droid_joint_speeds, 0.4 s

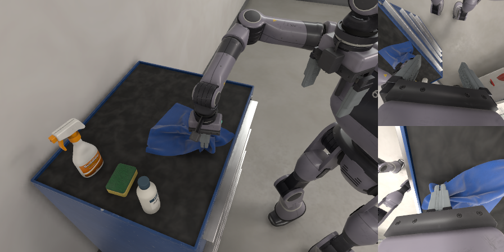R joints 100 36 -111 79 -79 77 -16, 527 -242 934, 0 0 -100, 83 -56 0, 2. L joints 137 -2 -96 73 -43 97 -105, 338 -49 1228, 0 0 -100, 0 100 0, 94. Torso joints 390. Camera 756 214 1595, -24 -62 -75, -92 39 -3

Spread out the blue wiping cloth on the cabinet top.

[-0.01, -0.10, 0.01, -0.02, 0.01, -0.01, 0.35, 0.98, 0.00, 0.00, 0.00, 0.00, 0.00, 0.00, 0.00, 0.00, 0.000]
